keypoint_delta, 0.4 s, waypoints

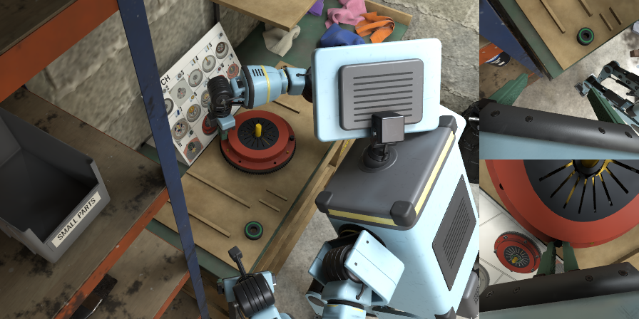R -59 1166 916, 0 100 0, 46 0 -89, 14. L 11 1083 381, -9 88 47, 98 0 19, 110. Base. Camera 1237, 0 82 57, 100 0 0

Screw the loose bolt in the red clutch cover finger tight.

R500500502514500489486500509 L500500500 B500500500
